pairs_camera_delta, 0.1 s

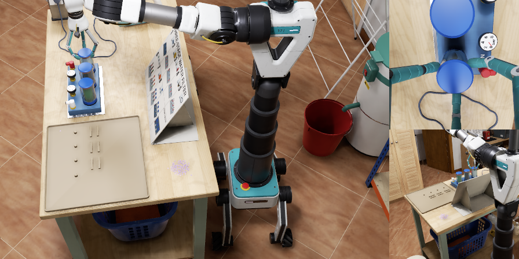R -466 -326 2059, 0 62 78, -92 -31 24, 52, tips 0 -32 199, 32 12 199, -25 20 199. Base. Camera 2414, 1 -62 -78

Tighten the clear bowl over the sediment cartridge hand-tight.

position x=-2 y=+0 z=-1 rotation rx=-0.3 ry=+5.8 rz=+7.4 grip=-15 thumb thumb_x=+0 thumb_y=+21 thumb_z=-5 index index_x=-34 index_y=-5 index_z=-9 middle middle_x=+19 middle_y=-21 middle_z=-8 | base forward=+0 left=+0 turn_left=+0.0
